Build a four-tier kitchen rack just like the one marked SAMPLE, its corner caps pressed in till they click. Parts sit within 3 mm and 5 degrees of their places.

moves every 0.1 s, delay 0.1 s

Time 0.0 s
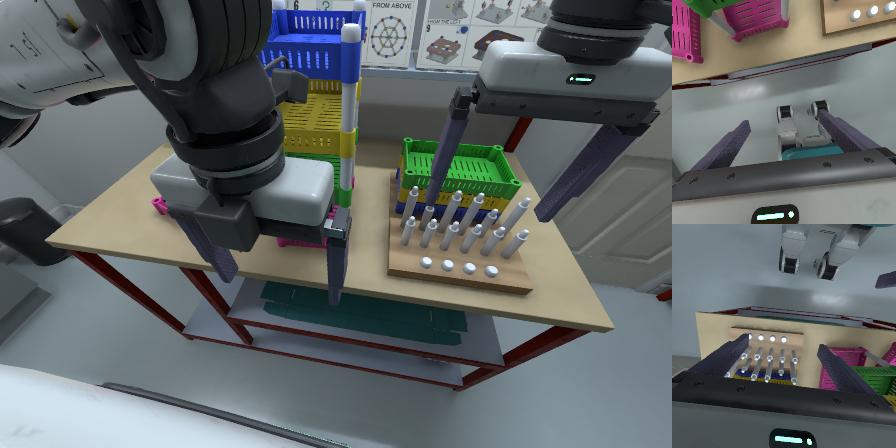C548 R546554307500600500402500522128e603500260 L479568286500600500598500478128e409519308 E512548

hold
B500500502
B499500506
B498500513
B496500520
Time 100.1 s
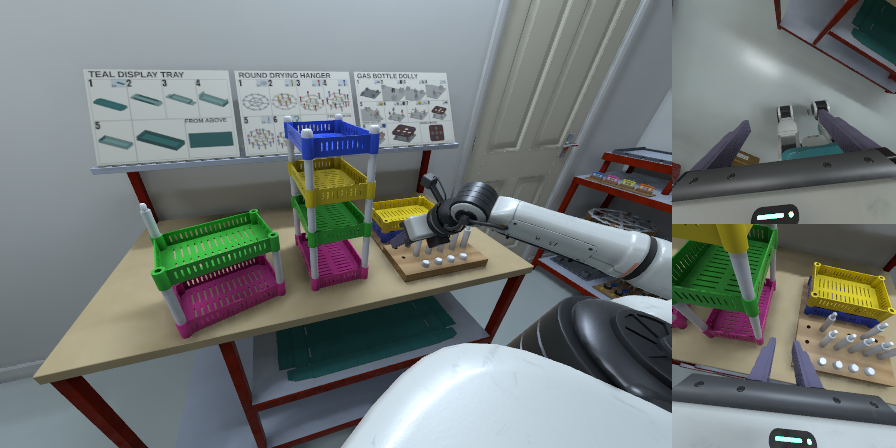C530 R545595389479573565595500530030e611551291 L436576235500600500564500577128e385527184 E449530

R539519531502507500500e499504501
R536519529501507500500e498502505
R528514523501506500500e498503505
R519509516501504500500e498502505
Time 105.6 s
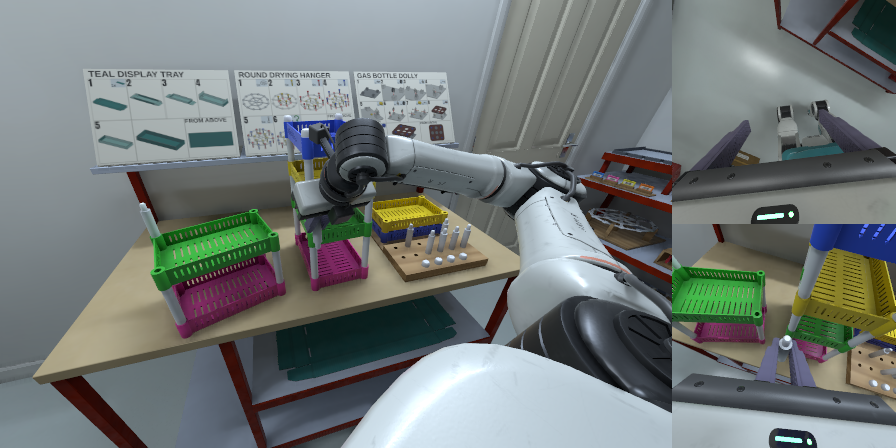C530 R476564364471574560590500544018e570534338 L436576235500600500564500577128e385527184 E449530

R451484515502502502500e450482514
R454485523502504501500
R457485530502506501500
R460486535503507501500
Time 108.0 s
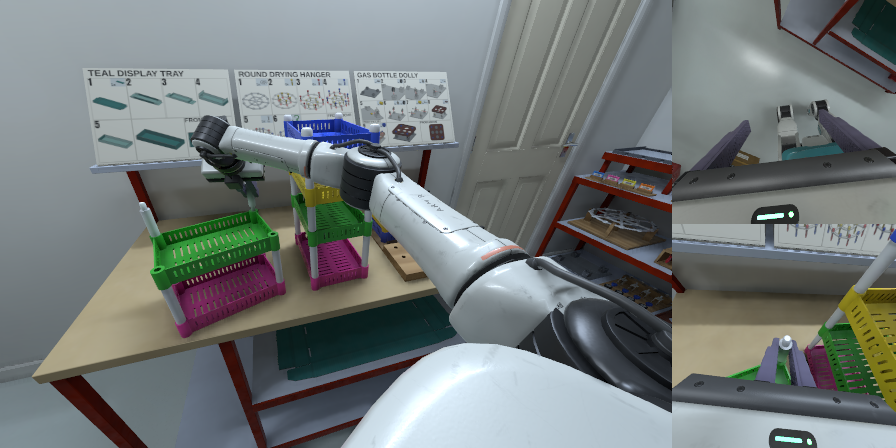C530 R436569413494571570600500509018e509531339 L436575235500600500564500577128e385526184 E449530

R500507500
R500505500
R500504500
R499503499500500500514
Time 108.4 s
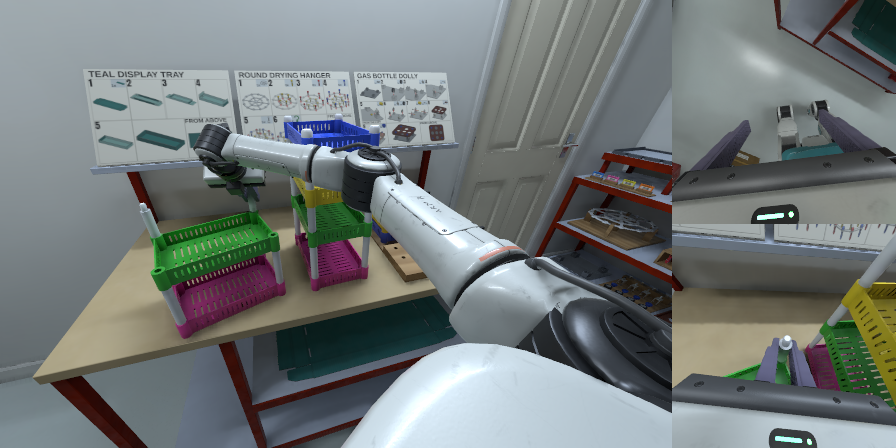C530 R436572413494571570600500509018e510532339 L436576235500600500564500577128e385527184 E449530

R499502499500500500512
hold
R500500500
hold
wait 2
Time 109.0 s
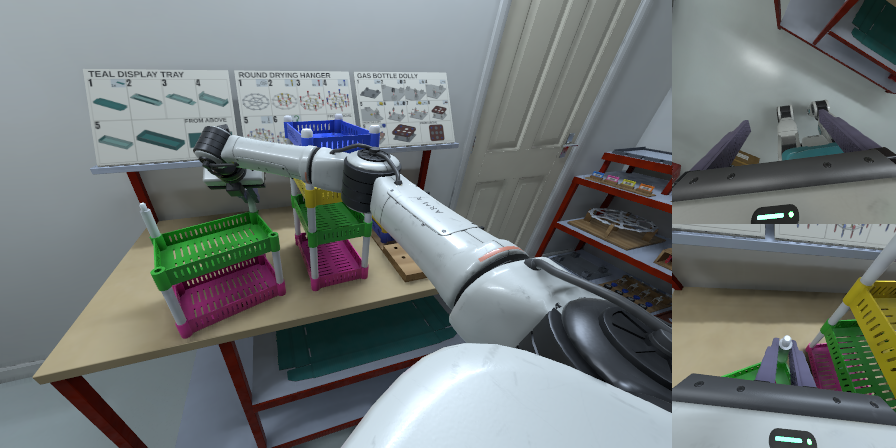C530 R435573413494571570600500509027e510532339 L436576235500600500564500577128e385527184 E449530

hold
hold
hold
R501492493
R502483485
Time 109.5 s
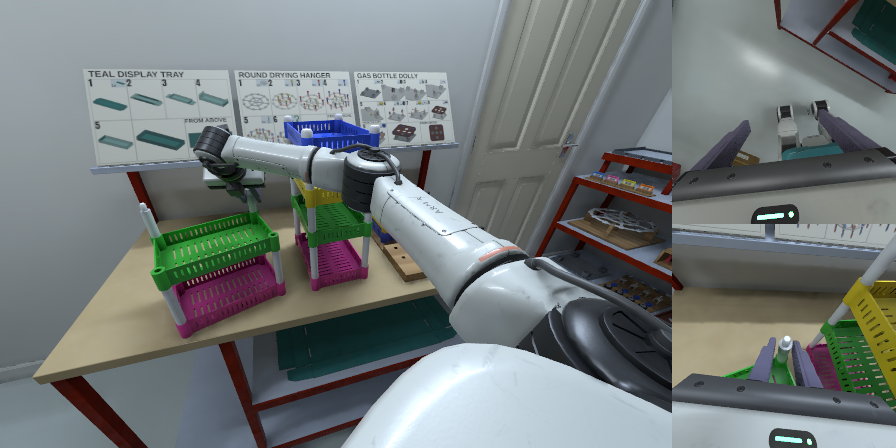C530 R436572413494571570600500509030e510531339 L436576235500600500564500577128e385527183 E449530

R503477479
R504476475500499500500
R508478469500496500500
R514482463499494500500
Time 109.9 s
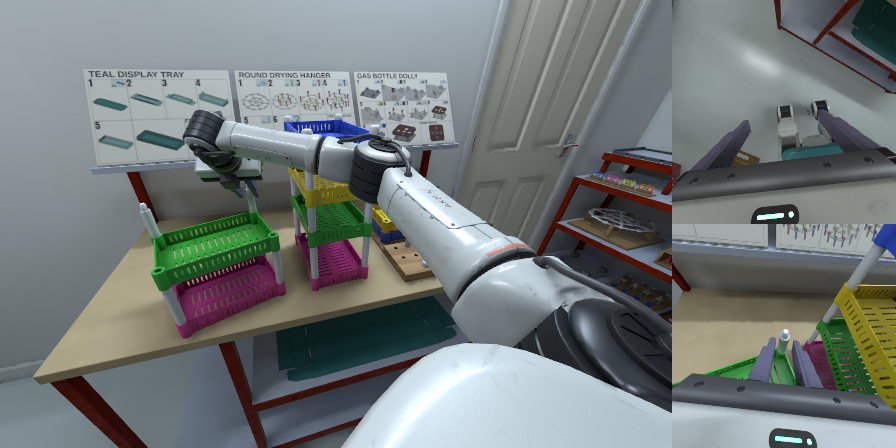C530 R437563403492571570599500511030e517527341 L436576235500600500564500577128e385527184 E449530

R522489459499490500500
R528498458498488499500
R532504459498487499500
R533508460498488499500e547504502
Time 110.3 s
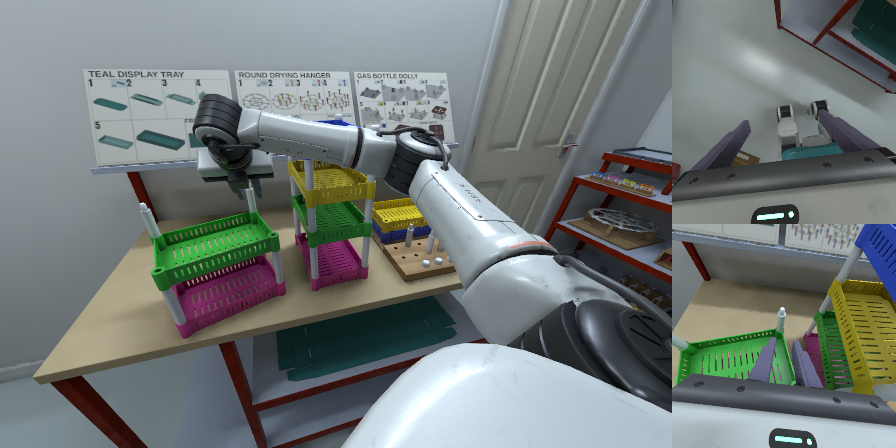C530 R447559385481571568596500527030e536528344 L436576235500600500564500577128e385527183 E449530

R536511463497490499500
R538513465497492498500
R541514469497494498500
R543514475497496499500
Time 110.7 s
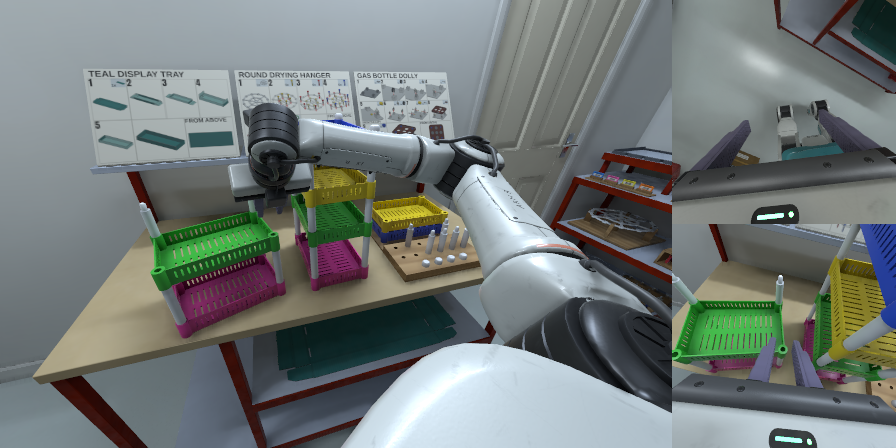C530 R463563369472573563591500540030e556531342 L436575235500600500564500577128e385527183 E449530

R547515484
R550516493498499499500
R551517502498500498500
R551517509498501498500
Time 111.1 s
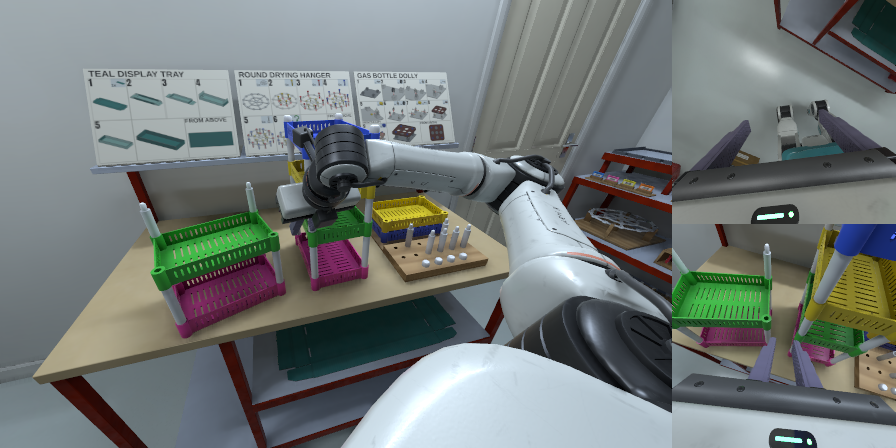C530 R486570363471575560590500543030e578537334 L436575235500600500564500577128e385527183 E449530

R550516514499502499500
R549515516499503500500e543516461
R549515518499503500500e537516460
R548515520500503500500e533514459
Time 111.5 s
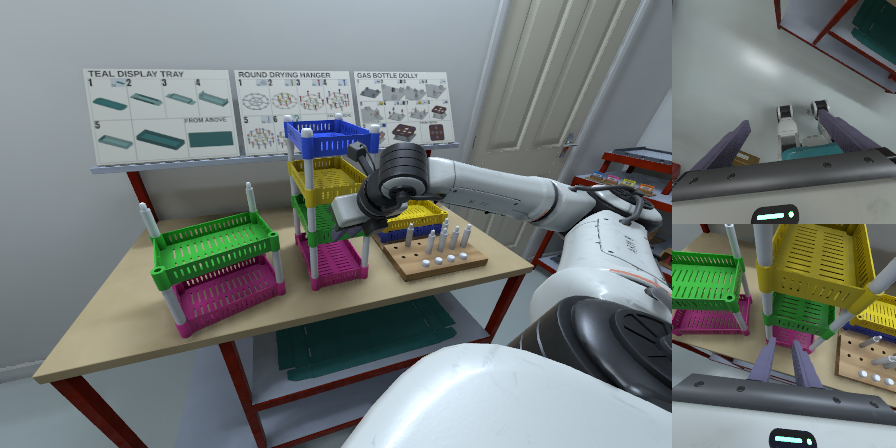C530 R508577370473576560592501540030e598544317 L436575235500600500564500577128e385526183 E449530

R547515521501504500500e528511460
R547516521501504500500e521510463
R545517522501504500500e518507466
R544519522501505500500e513507471
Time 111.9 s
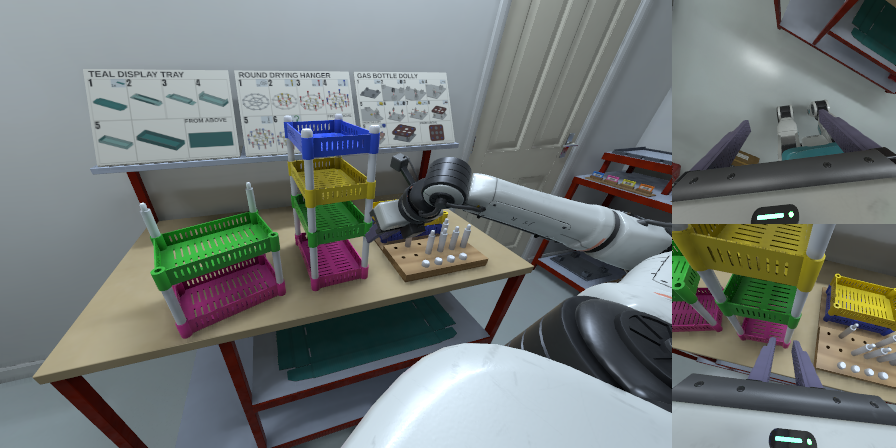C530 R526583378476575562593501536030e608549300 L436576235500600500564500577128e385527184 E449530

R543519523502505500500
R544519525502505500500
R543519526501505500500
R542519526501505500500e503506490
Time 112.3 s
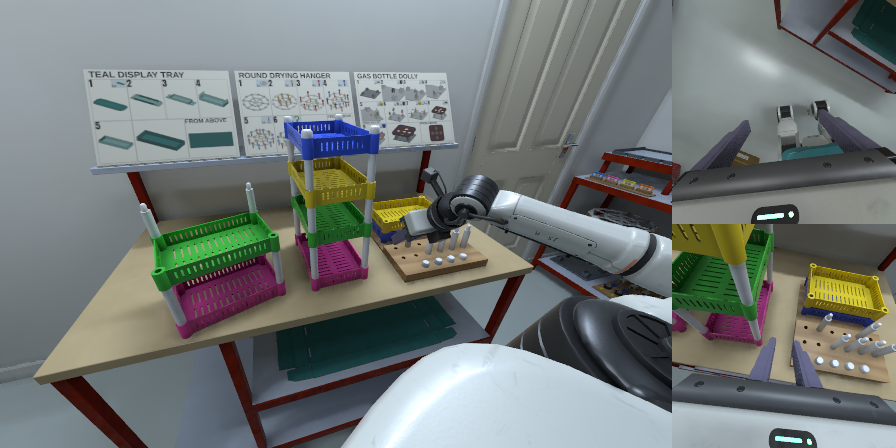C530 R548593390481573565596500528030e611550291 L436576235500600500564500577128e385527184 E449530

R542519527502505500500
R542518528502505501500
R540517527502504500500
R537516524502504500500e499503502
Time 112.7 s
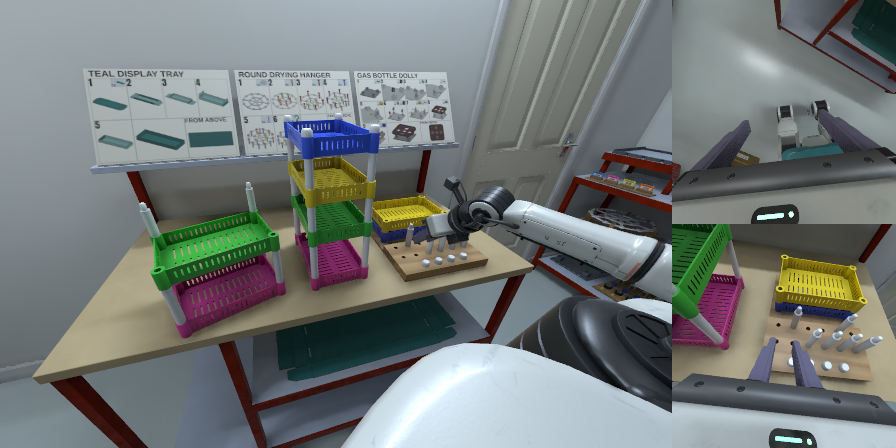C530 R564600401484572568598501522030e612551290 L436575235500600500564500577128e385526183 E449530

R529513519501504500500e498505504
R520509513501503500500
R510505507
hold
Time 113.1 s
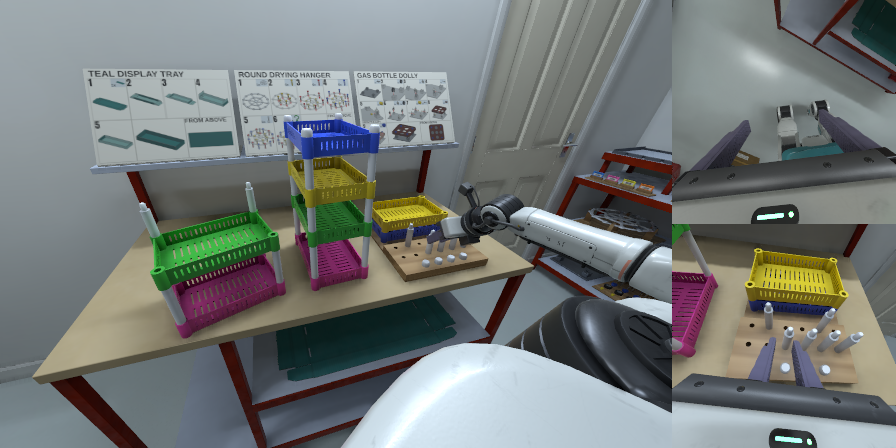C530 R576606408487571569598500518030e611552291 L436575235500600500564500577128e385526183 E449530

hold
hold
R499511510
R497522520
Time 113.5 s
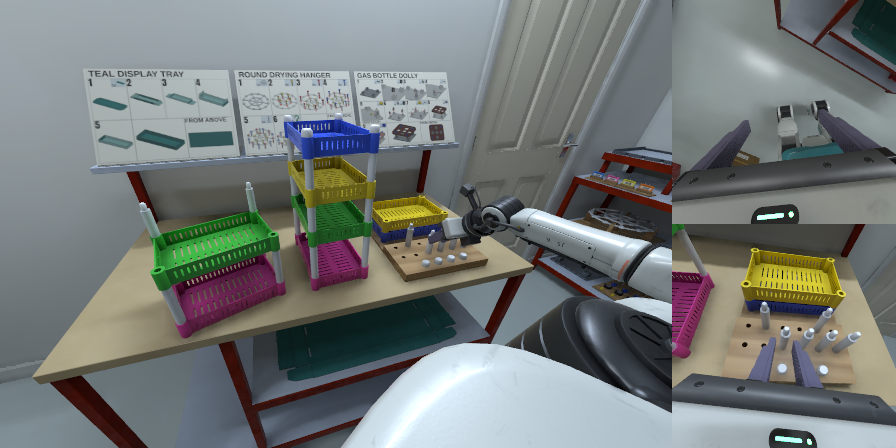C530 R576606409487571570598500518030e610552293 L436575235500600500564500577128e385526184 E449530

R495523523
R496518519
R498510511
hold
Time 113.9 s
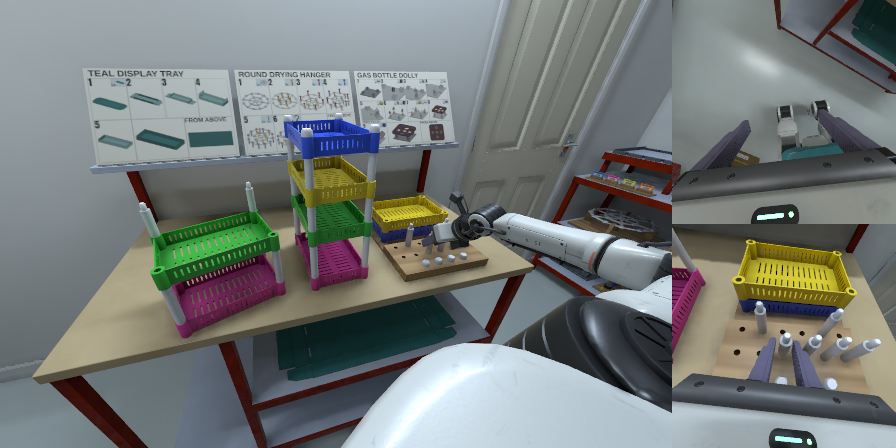C530 R574615417487571570598500518030e607552301 L436575235500600500564500577128e385526183 E449530

hold
R500499500500500500470
hold
hold
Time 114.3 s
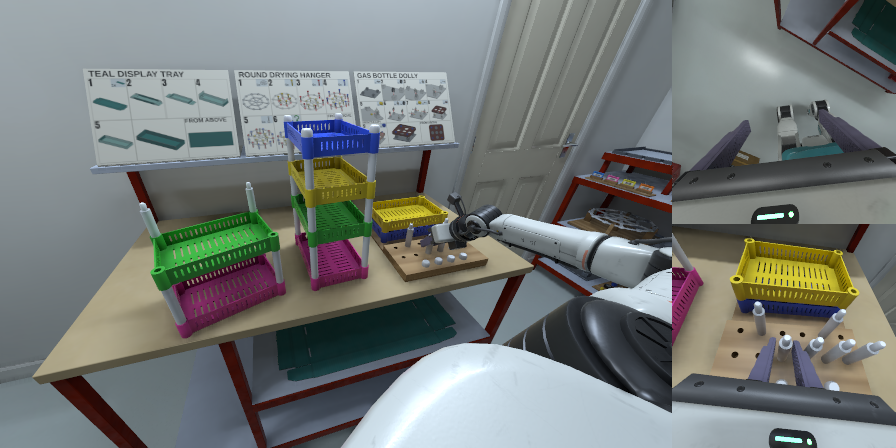C530 R574615418487571570598500518030e607552301 L436575235500600500564500577128e385526184 E449530

hold
hold
hold
R500499500
R500493499
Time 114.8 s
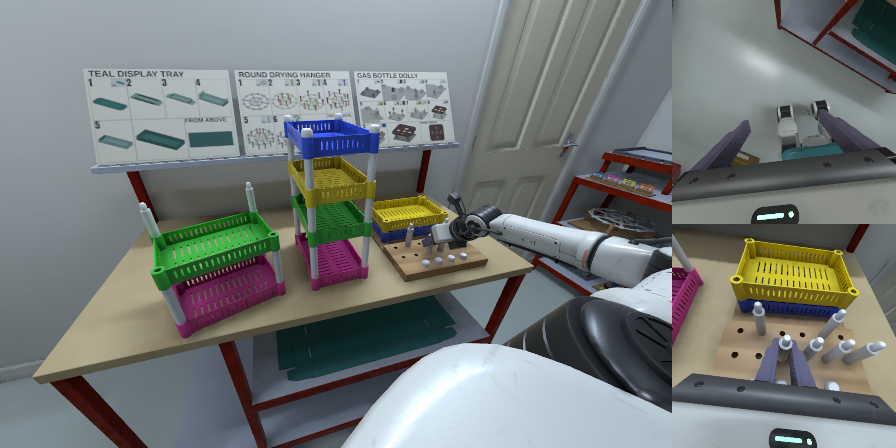C530 R574615418487571570598500518018e607552301 L436575235500600500564500577128e385526184 E449530

R500485499e502502495
R501478499
R501475499
R501477500
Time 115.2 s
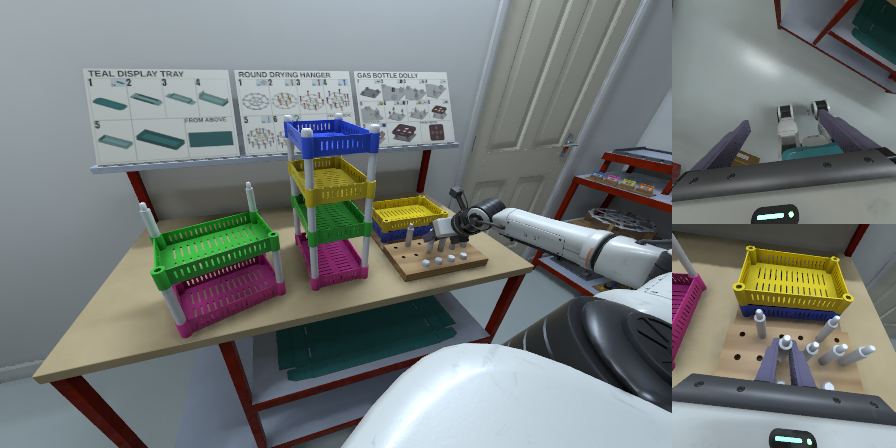C530 R574608417487571569598500518018e608552300 L436575235500600500564500577128e385526184 E449530

R500481500
R499488500
hold
R500500501
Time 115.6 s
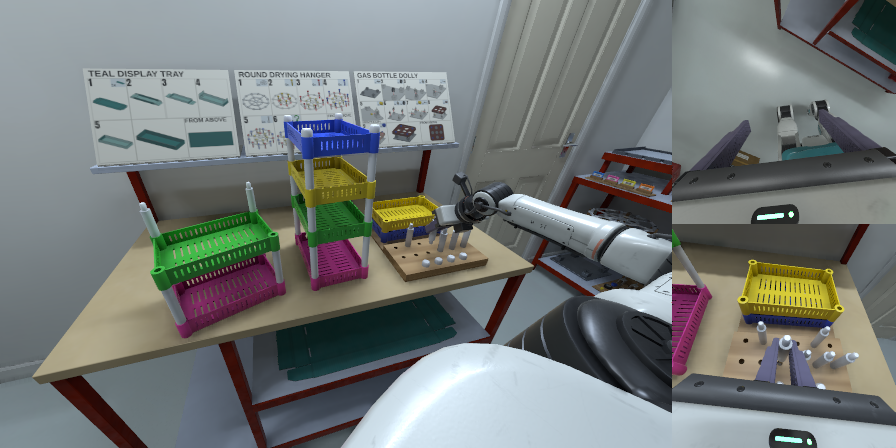C530 R574601417487571569598500518018e608551300 L436575235500600500564500577128e385526184 E449530

hold
R499500499
R493495492500499500500
R485490484500498500500e504503490
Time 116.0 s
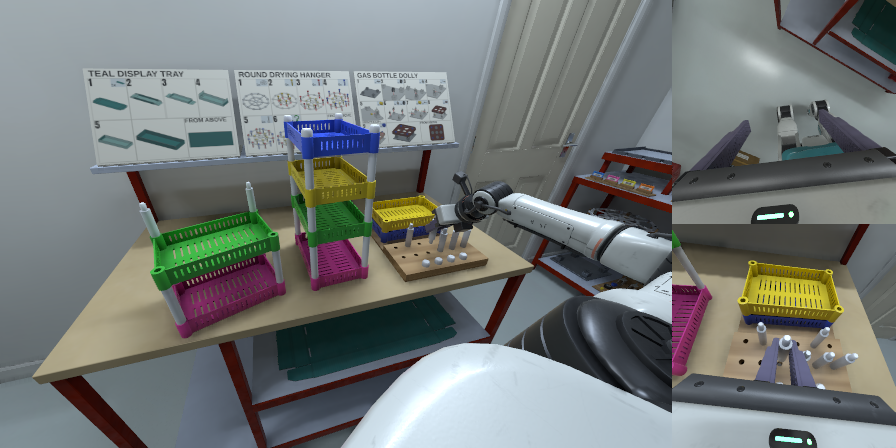C530 R573600416487571569598500518018e608550299 L436575235500600500564500577128e385526183 E449530

R475486477500496500500e505502488
R468483471499495500500e505500488
R465482467499495500500e504501489
R463480467499495500500
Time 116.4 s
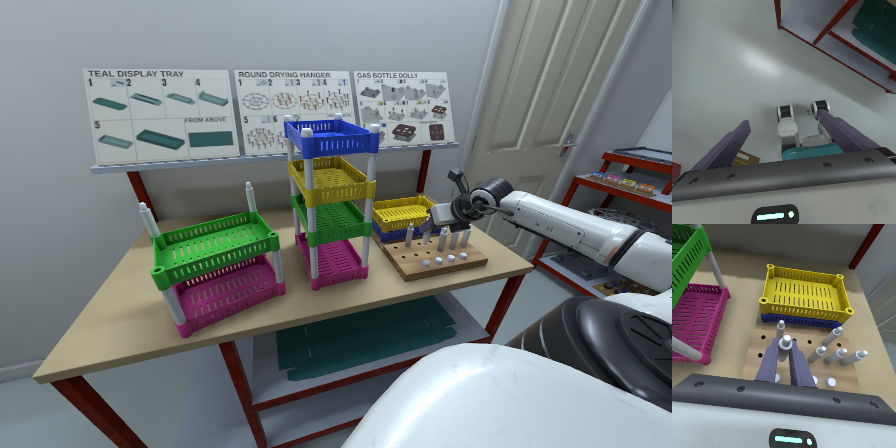C530 R560593404483571568597500524018e610552294 L436576235500600500564500577128e385527184 E449530

R462480467499494500500
R462481467499494500500e501499498
R461481468499495501500e499499503
R460481470499495501500e497497509
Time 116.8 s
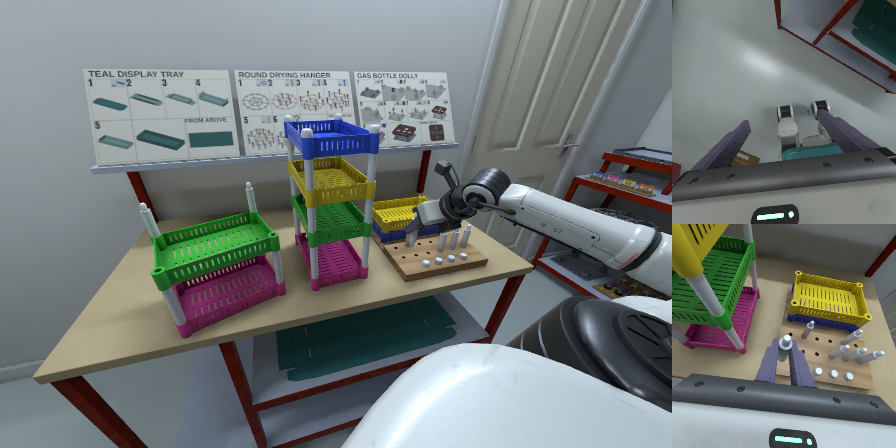C530 R546586391478571567595500531018e611551293 L436576235500600500564500577128e385527184 E449530

R457482471499494500500e495497515
R456482473500494500500e492497520
R455482476500494500500e489494526
R454482478499495500500e483492534
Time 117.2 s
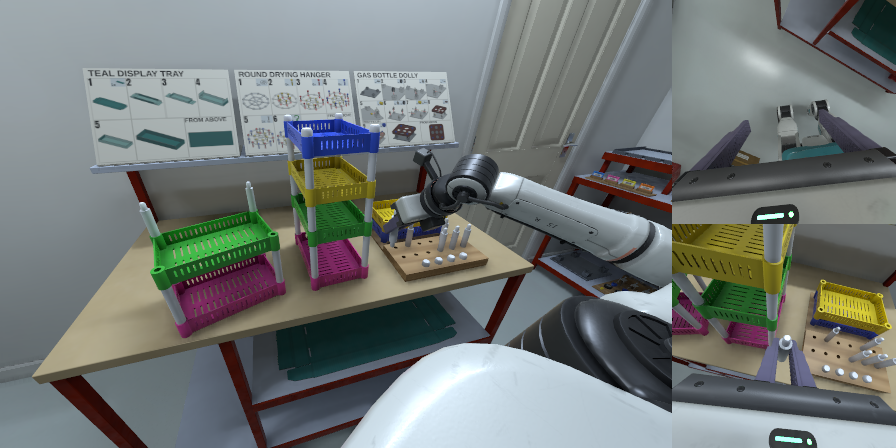C530 R527577379473571565592500538018e607548301 L436575235500600500564500577128e385526184 E449530

R453483480499495500500
R452483481500495500500
R452484482500495500500
R452484482500495500500
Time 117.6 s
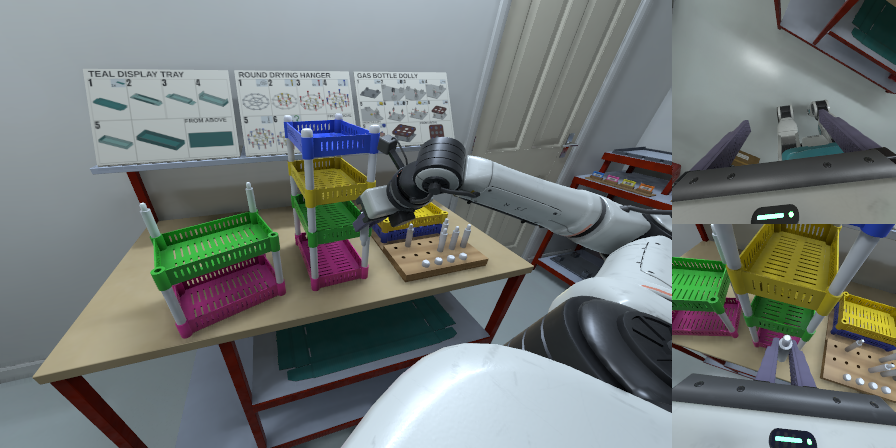C530 R506570371469572562589500545018e596543319 L436576235500600500564500577128e385527184 E449530

R452485484500495501500
R451486486500495501500
R451486486500495500500
R450485486501495500500
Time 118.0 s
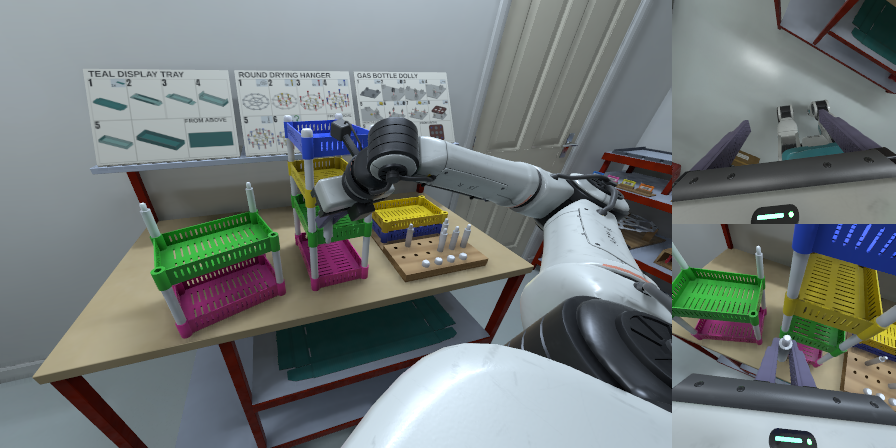C530 R485563364464572560586500552018e577537334 L436576235500600500564500577128e385526184 E449530

R449485487501495501500e452483521
R449486489500495501500
R449486490500495501500
R449487489501496501500
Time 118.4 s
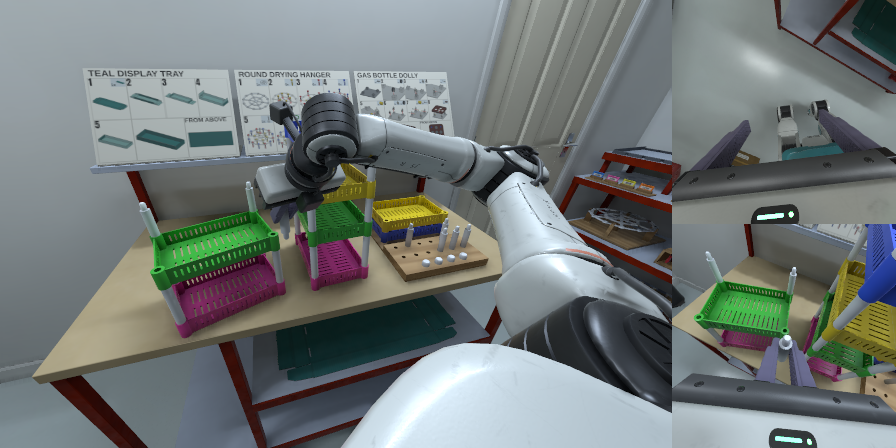C530 R462557359460572557582500558018e556529342 L436575235500600500564500577128e385526184 E449530

R448488490501496501500
R447490491501496501500
R446491490501496501500
R447493489e452488494
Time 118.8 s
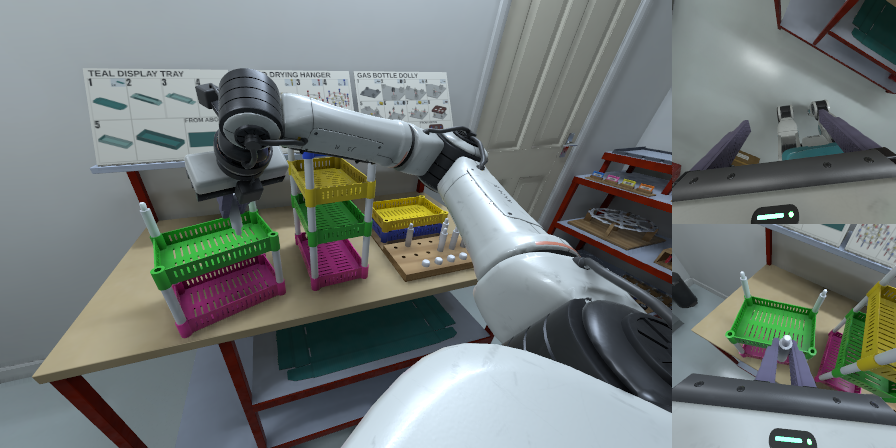C530 R439552354457571555579500562018e533524343 L436575235500600500564500577128e385526184 E449530

R449497488500498501500e455490491
R450501488500498501500e457494489
R453509489
R457517490501499501500
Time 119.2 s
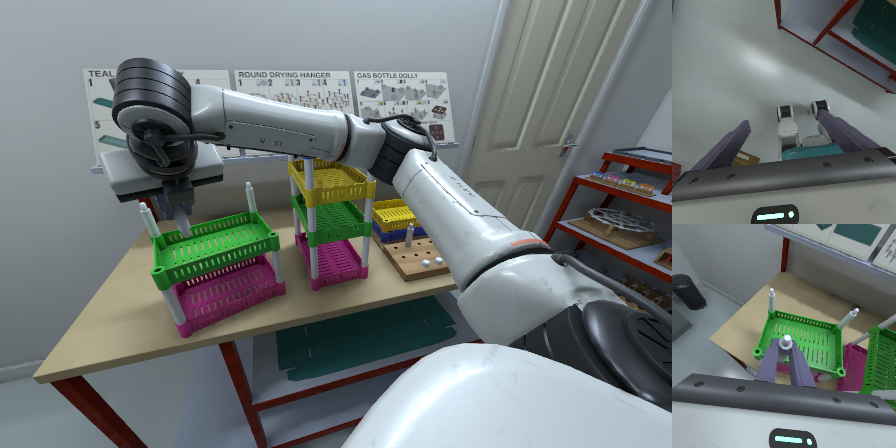C530 R417552349455571554577500564018e513521338 L436575235500600500564500577128e385526184 E449530

R468525493
R481528496
R492526498
R498520500
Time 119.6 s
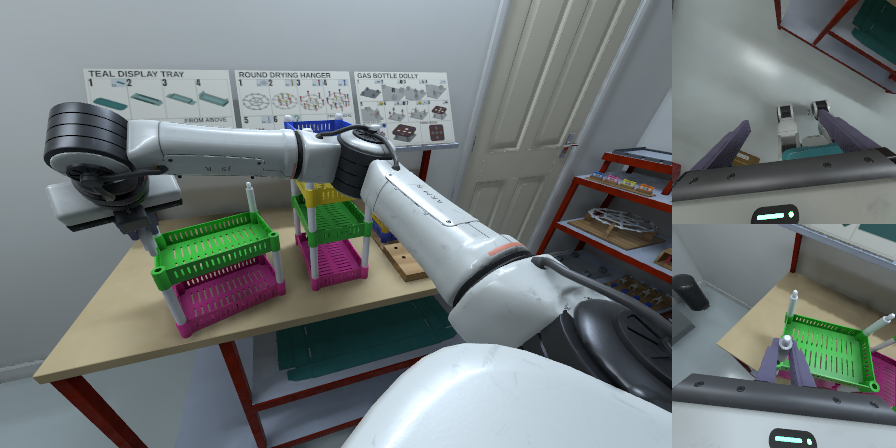C530 R405562346455571554577500564018e505526336 L436575235500600500564500577128e385526184 E449530

R500511500
hold
hold
hold
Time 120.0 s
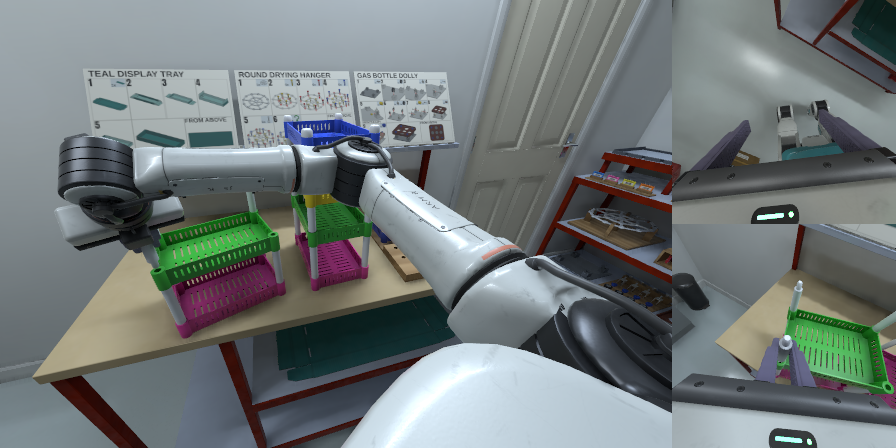C530 R404566346454570554576500564018e505528336 L436575235500600500564500577128e385527184 E449530

R500502500
R500504500
R499506500
R499506501
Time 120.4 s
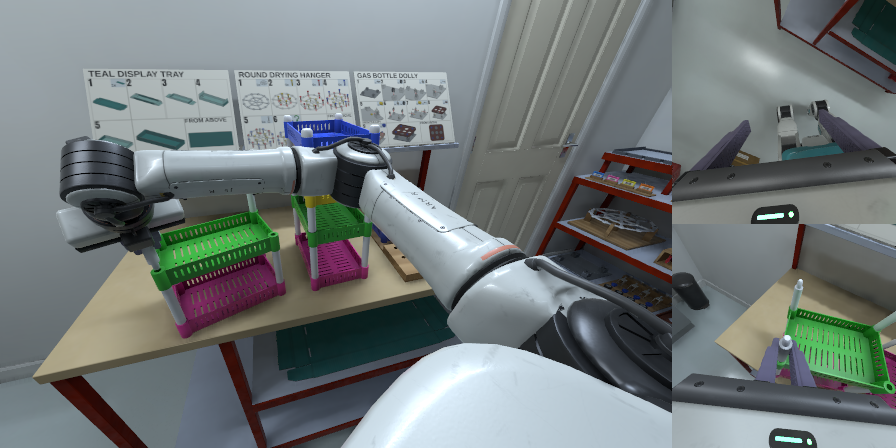C530 R404568346454570554577500564018e505529336 L436575235500600500564500577128e385527184 E449530

R500507501
R501508500
R500507500
R500506500
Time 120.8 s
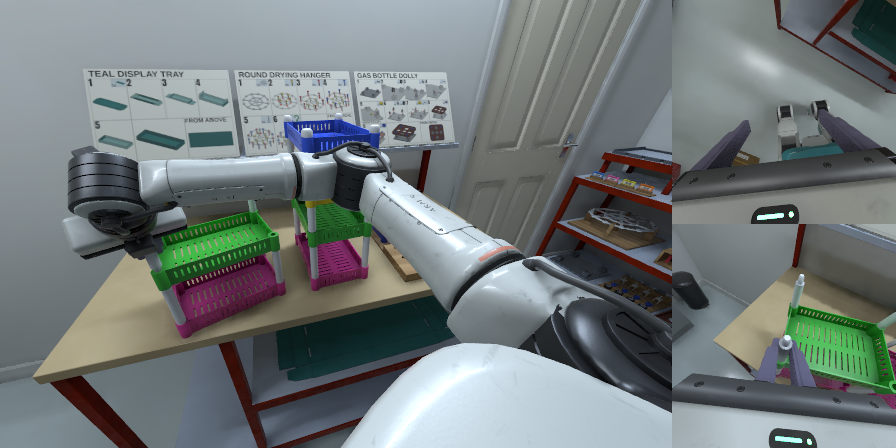C530 R404571346454570554576500564018e505530337 L436575235500600500564500577128e385526184 E449530

R500504500
R500502500500500500514
R500501500500500500512
hold
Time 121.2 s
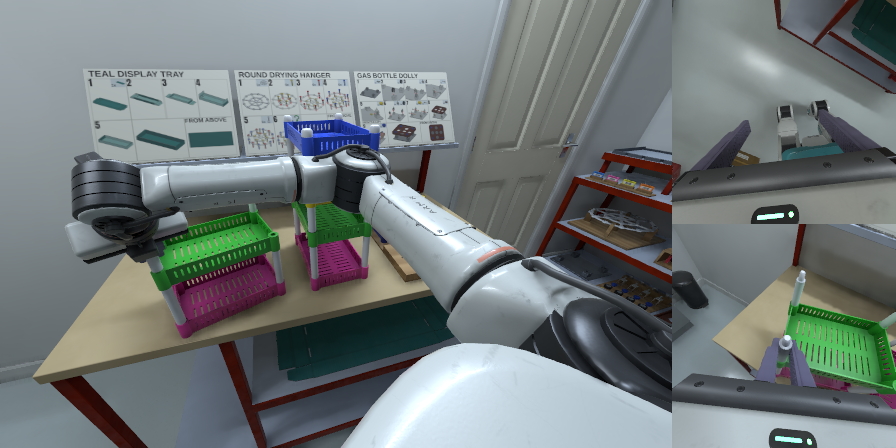C530 R404572346454570554576500564032e505531337 L436575235500600500564500577128e385527184 E449530

hold
hold
hold
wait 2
R506492494
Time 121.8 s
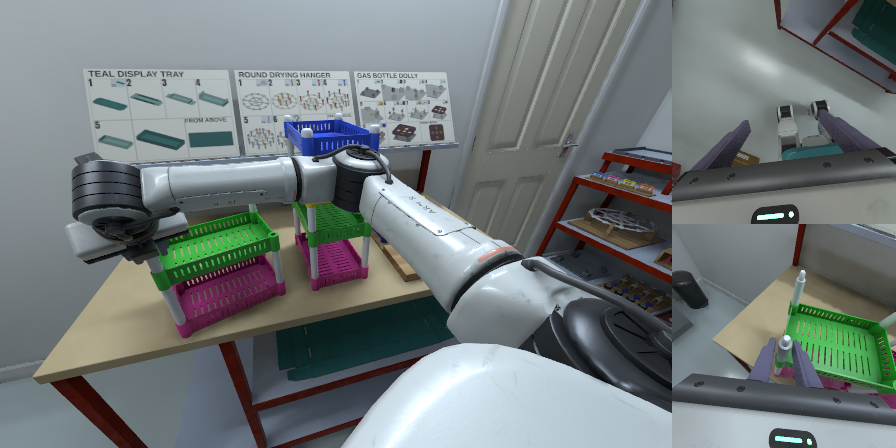C530 R404572346454570554576500564030e505531337 L436575235500600500564500577128e385527184 E449530

R512483487
R517476483
R521476483
R529478488499499499500
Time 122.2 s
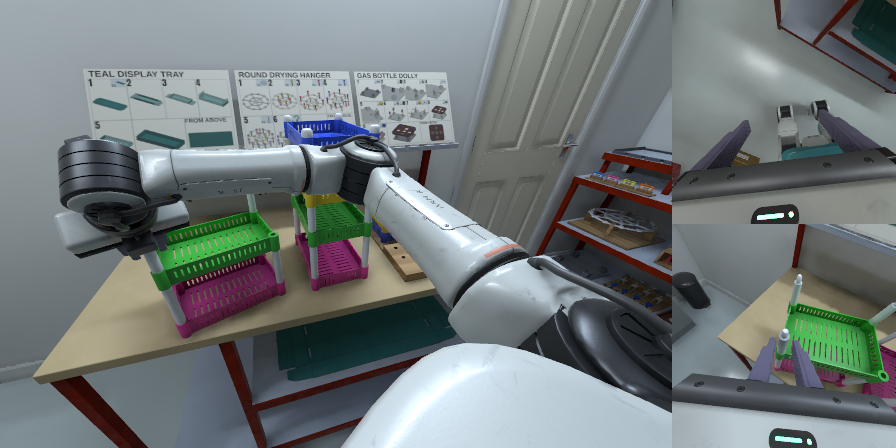C530 R411563340454570554576500565030e508526338 L436575235500600500564500577128e385527184 E449530

R539483494499498499500e533490510
R547489503500497499500
R551496510
R552501516
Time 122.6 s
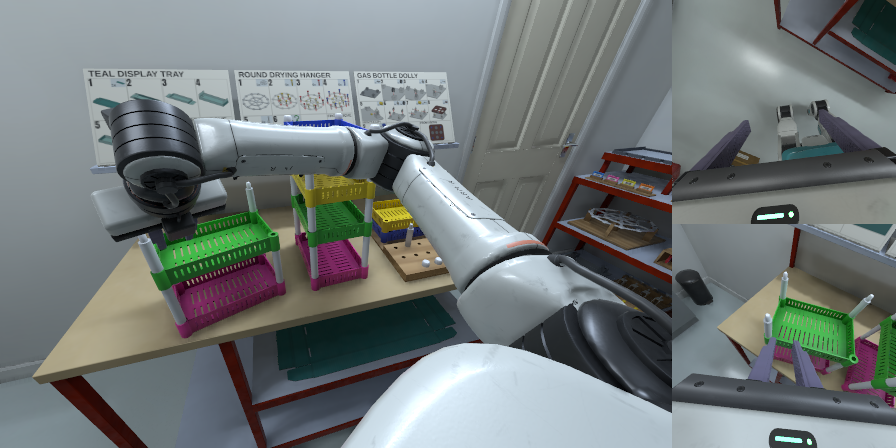C530 R430558340452570552574500567030e526525342 L436575235500600500564500577128e385527183 E449530

R551503519499500499500
R552506520499501499500
R552508521499503499500
R552509522499504499500
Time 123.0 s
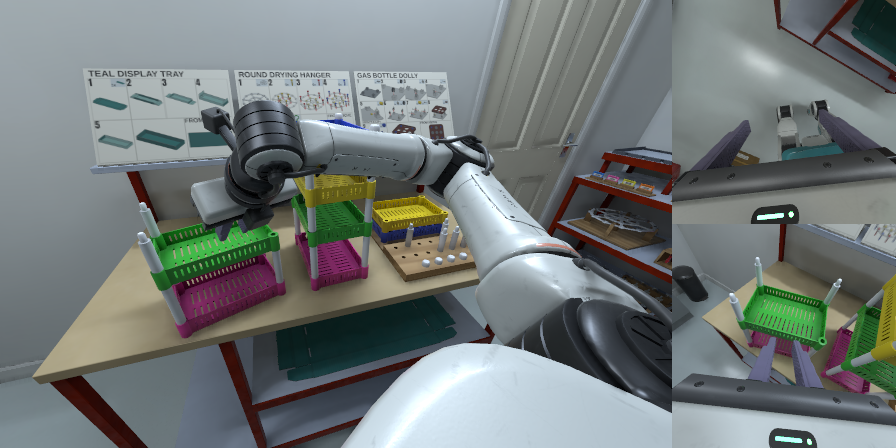C530 R453560348453571553575501566030e551530343 L436575235500600500564500577128e385527183 E449530

R553510523499504499500
R553511523499505499500
R552512522499505499500
R550512521500505499500
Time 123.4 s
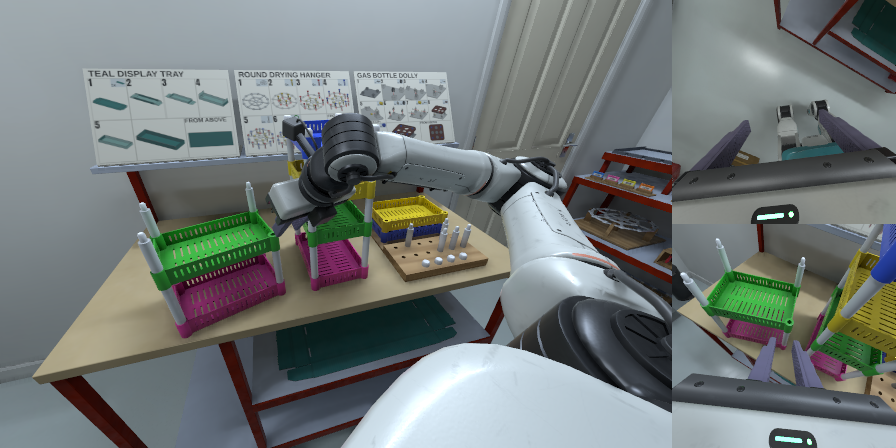C530 R476565358457572555579501561030e576537335 L436575235500600500564500577128e385527183 E449530

R550512521500505499500
R549514520500505499500
R549515520500506499500e537513463
R549516520500506499500e535516462
